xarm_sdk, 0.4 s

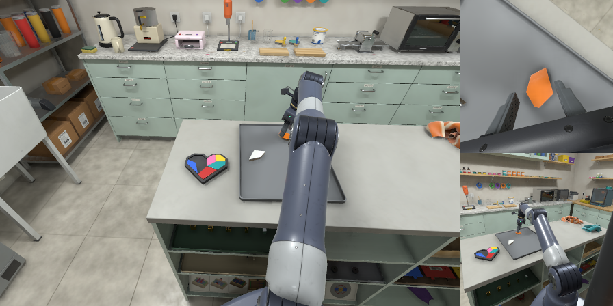R 644 -355 45, 18 12 -98, 52 -86 -1, 57. Base. Head -20 42. Camera 20 123 591, 70 -25 -67, -34 -94 0
arm.set_servo_cartesian([643.9, -354.8, 45.2, -179.6, -12.7, 30.9])
arm.set_gripper_position(443)
base.move(0.0, 0.0, 0.0)
head.move(-20.0, 41.9)

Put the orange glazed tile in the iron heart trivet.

arm.set_servo_cartesian([644.9, -358.5, 44.0, -179.8, -12.8, 31.2])
base.move(0.0, -0.3, 0.0)
head.move(-20.2, 41.9)
